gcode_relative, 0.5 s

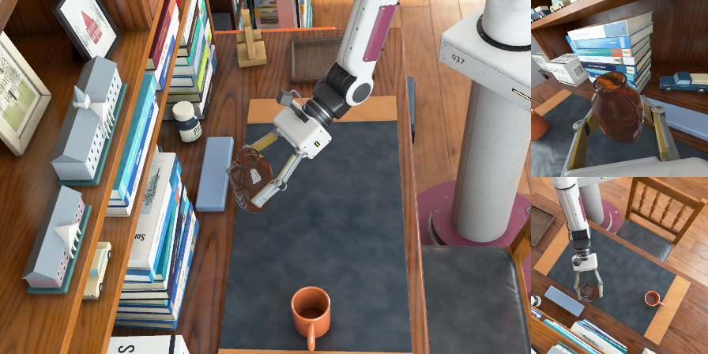R 739 -85 102, 90 -11 -42, -12 -99 0, 81. Camera 1201 670 1143, -36 -54 -76, -75 65 -10

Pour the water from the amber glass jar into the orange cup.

G91 G1 X5.1 Y6.2 Z4.1 A-5.4 B-0.4 C3.5 S71.3
